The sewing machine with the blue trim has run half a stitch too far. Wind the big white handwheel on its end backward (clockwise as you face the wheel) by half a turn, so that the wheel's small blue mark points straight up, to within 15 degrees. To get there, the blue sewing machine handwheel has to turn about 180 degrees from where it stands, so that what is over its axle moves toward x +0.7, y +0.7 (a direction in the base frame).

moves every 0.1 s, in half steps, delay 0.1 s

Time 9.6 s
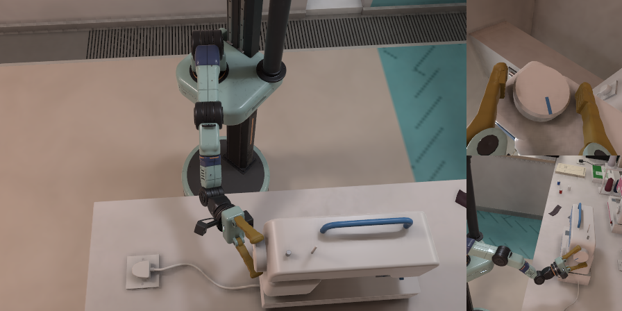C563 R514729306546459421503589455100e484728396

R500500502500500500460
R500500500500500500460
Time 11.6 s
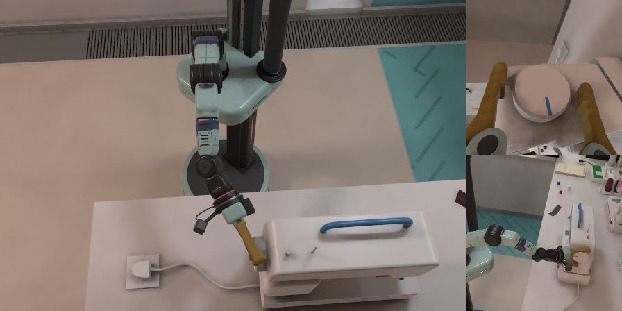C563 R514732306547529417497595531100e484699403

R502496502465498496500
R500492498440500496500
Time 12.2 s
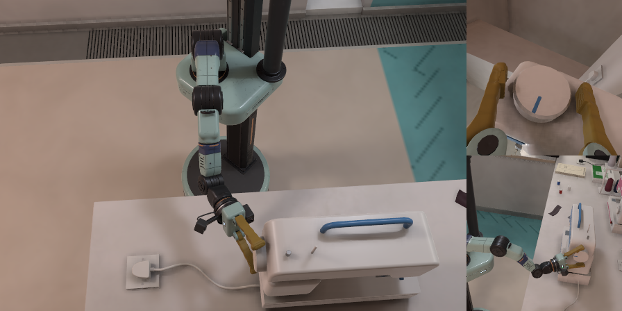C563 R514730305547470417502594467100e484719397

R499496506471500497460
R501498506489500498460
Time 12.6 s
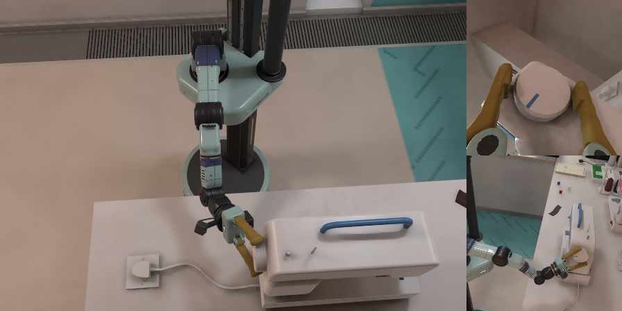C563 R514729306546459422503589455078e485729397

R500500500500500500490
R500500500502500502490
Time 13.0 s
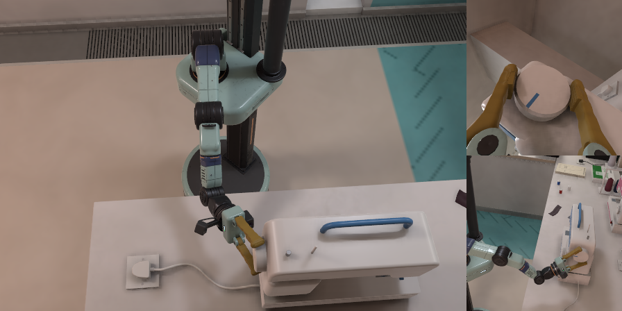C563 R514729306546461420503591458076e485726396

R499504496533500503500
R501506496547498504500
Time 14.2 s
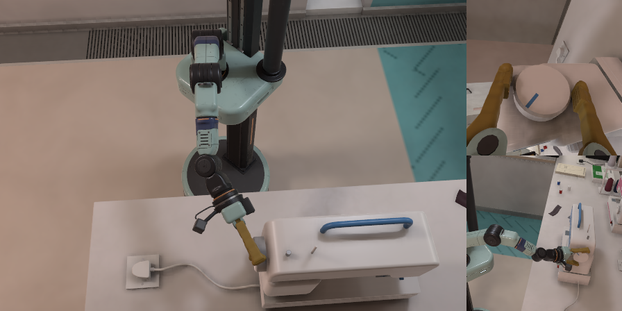C563 R514732306547529417497595532100e484699403

hold
R500500502496500501500
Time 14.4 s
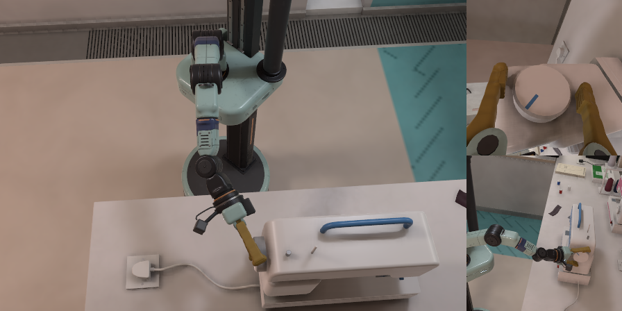C563 R514732306547529417498595532100e484699403

R502498502484500499500
R502496500465498496500
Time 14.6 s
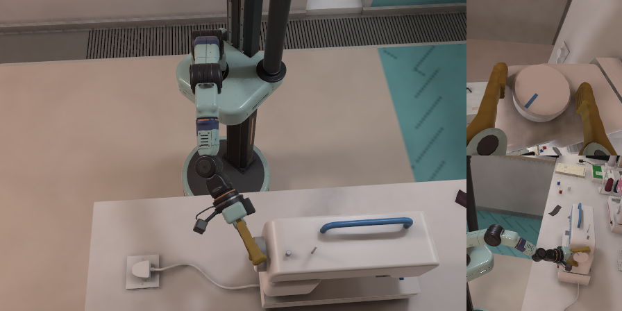C563 R514732306547527416497596529100e484699403

R500492498440500496500
R495488497420502495500
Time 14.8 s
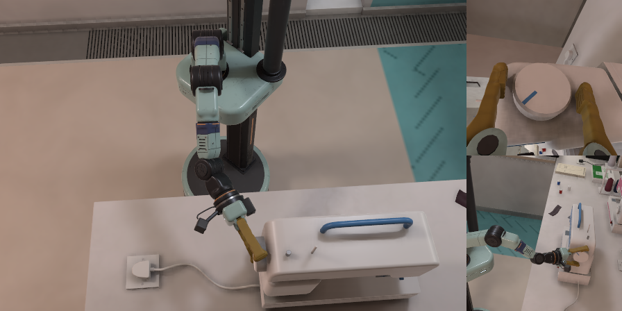C563 R515731306549506413500600507100e484702401

R494488499420504495500
R494492503436502495500
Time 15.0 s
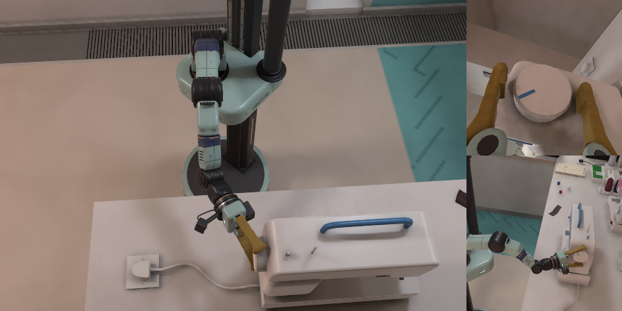C563 R514730305548485413501599484100e484707399

R499494504451500496460
R499496506471500497460
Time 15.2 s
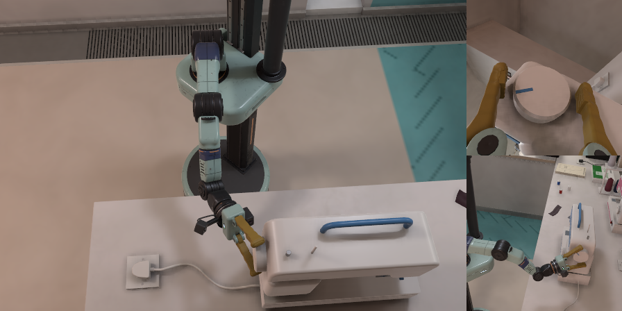C563 R514729305547463420503591459100e484725396

R501500506489500498460
R500500502
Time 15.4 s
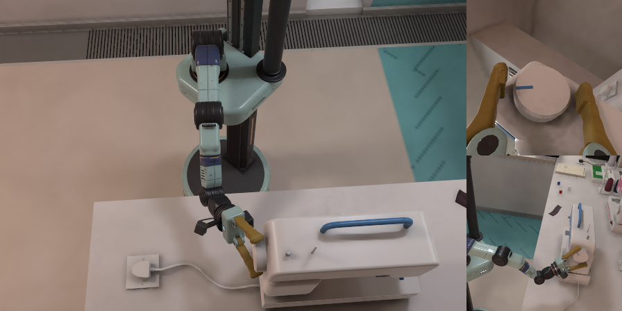C563 R514729306546459421503589455100e485728397

hold
R500500500500500500460
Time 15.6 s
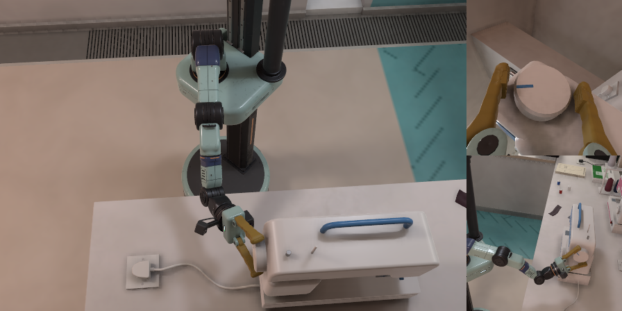C563 R514729306546459422503589455085e485729397

R500500500500500500460
R500500500500500500490
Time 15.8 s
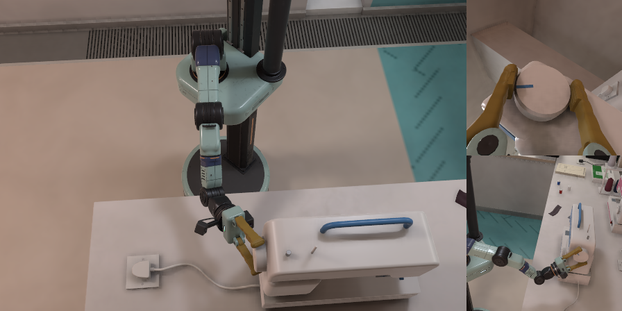C563 R514729306546459422503589455075e485729397

R500500500502500502490
R500500498508500501490
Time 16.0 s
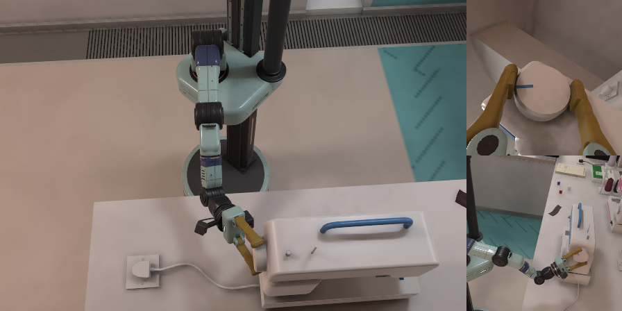C563 R514729306546459422503589455075e485729397

R500502498519500503500
R499504496535500502500
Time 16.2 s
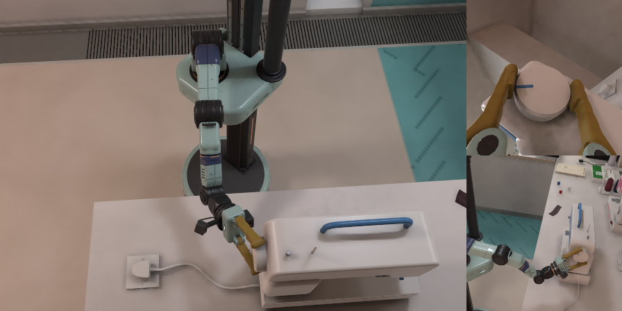C563 R514729306546462420503591459075e485726396

R501506496549498504500
R502506498558498505500
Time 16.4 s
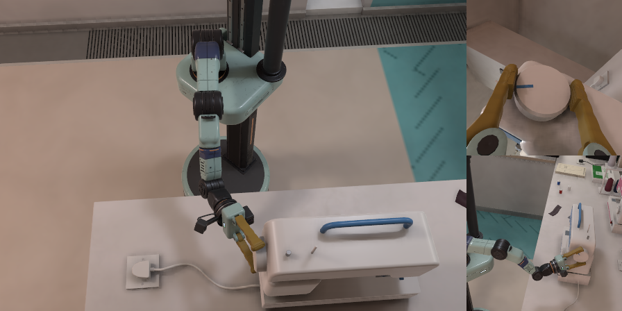C563 R514730306547481414502598479075e484712398

R502508498560498504500
R502508500553500503500
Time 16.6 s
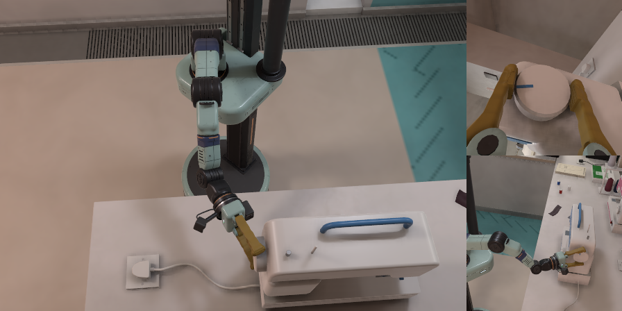C563 R514731306548502412500600502075e484703401

R502508500545500505500
R502506500535500504500
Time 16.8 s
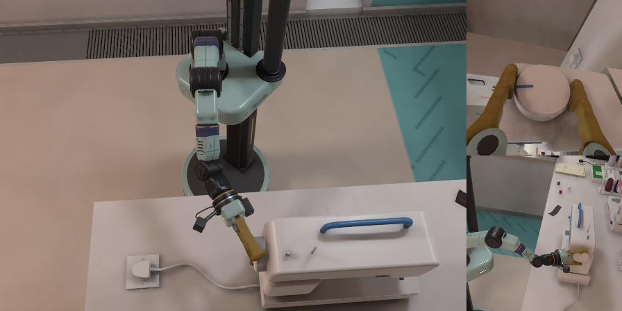C563 R514731306548514413499599516075e484701402

R502506500525500502500
R502504498514500502500
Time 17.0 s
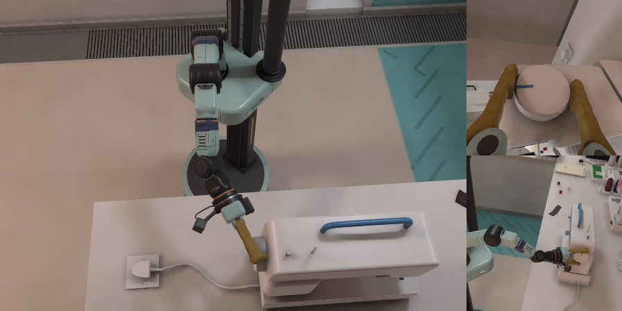C563 R514732306547527416498596530075e484698403

hold
R502502498
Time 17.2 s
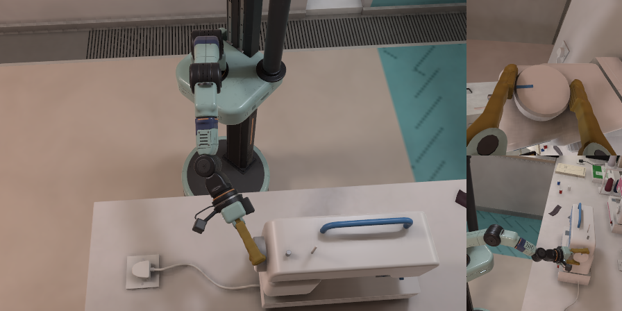C563 R514732306547529417498595532075e484699403

hold
R502502498500500500525
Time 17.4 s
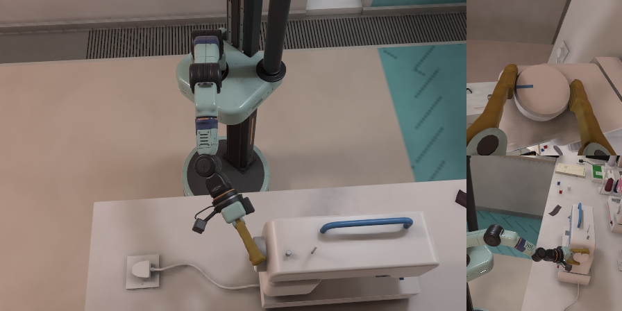C563 R514732306547529417498595532075e484699403

hold
hold
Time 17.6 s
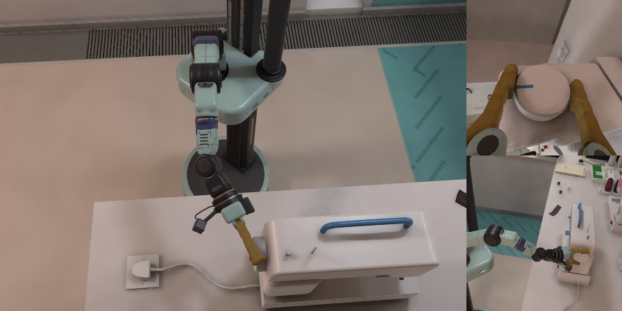C563 R514732306547529417498595532075e484699403

hold
hold
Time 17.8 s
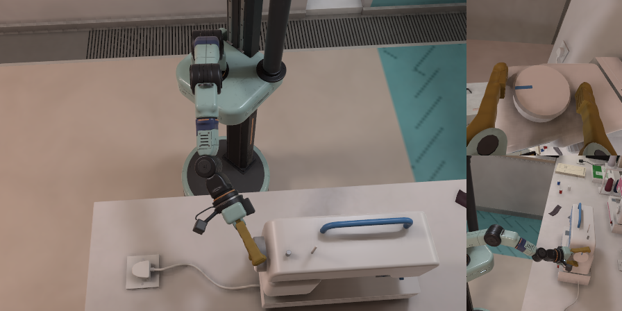C563 R514732306547529417498595532100e484699403

hold
R499498504
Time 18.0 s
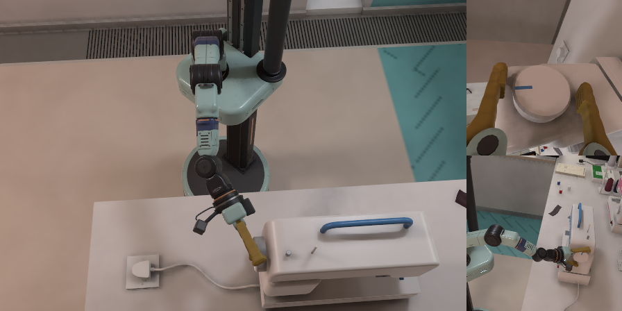C563 R514732306547529417498595532100e484699403

R493496509
R485492521
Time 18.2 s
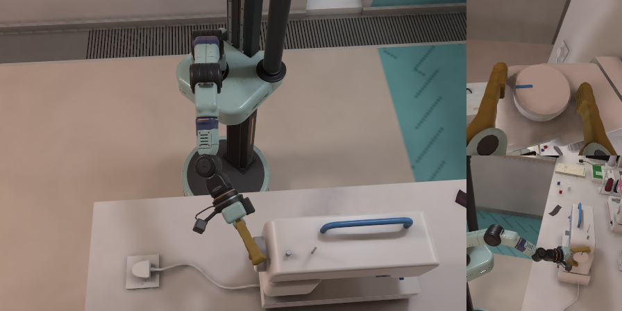C563 R513732307547529417498595532100e484698404

R470486540
R459480556
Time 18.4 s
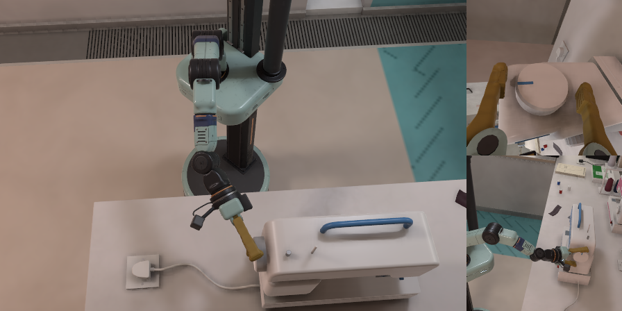C563 R511730310547529417498595532100e482693406

R454478565
R456478562
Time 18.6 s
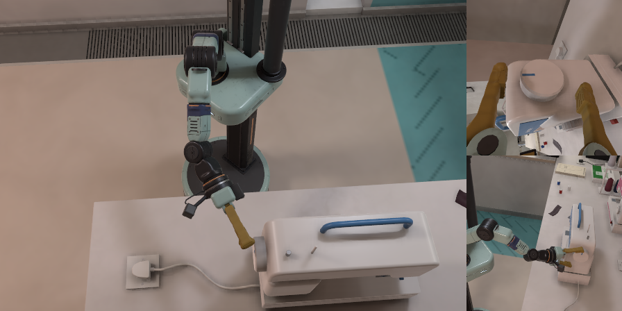C563 R507729315547529417498595532100e481690409

R467484546500500502500
R480490528
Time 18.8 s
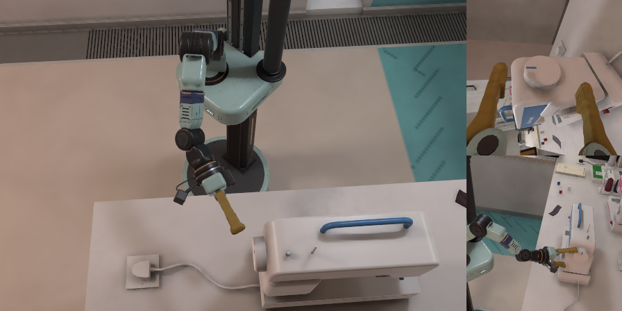C563 R501726323547529416498595532100e478683415

R492496513
R497500505
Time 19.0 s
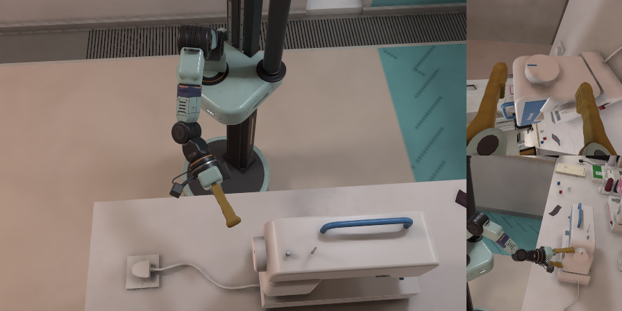C563 R500725324547529416497595532100e478682417

hold
hold
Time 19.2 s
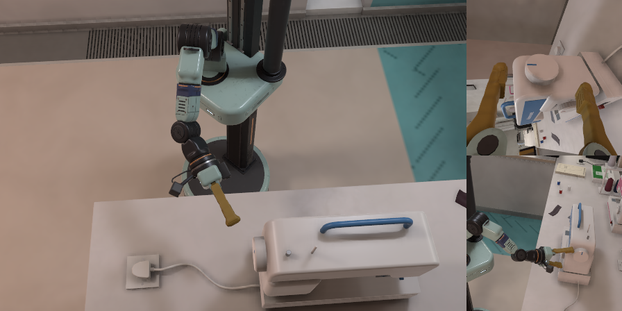C563 R500726324547529417497595532100e478682417

hold
hold
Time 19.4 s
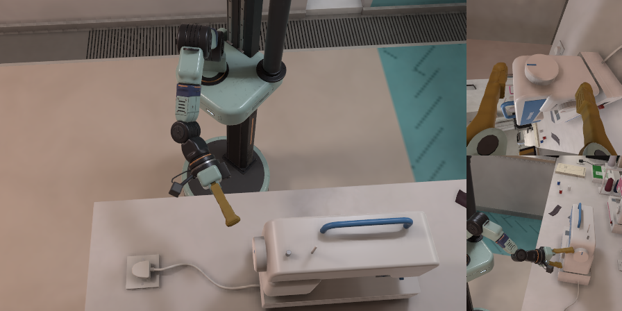C563 R500726324547529417497595532100e478682417

hold
hold
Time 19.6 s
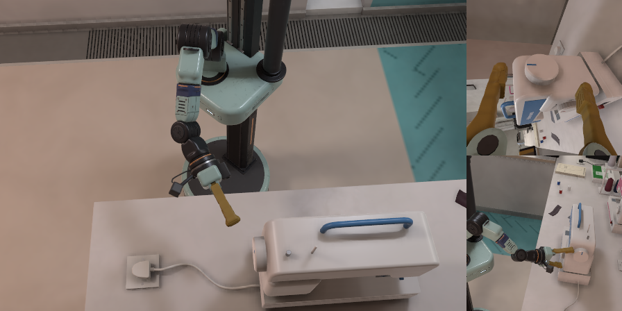C563 R500726324547529417497595532100e478682417

hold
hold
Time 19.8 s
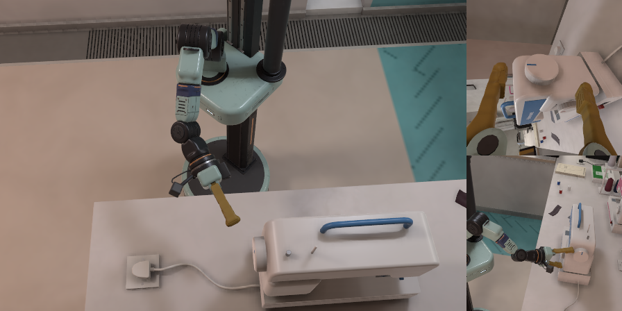C563 R500726324547529417497595532100e478682417

done
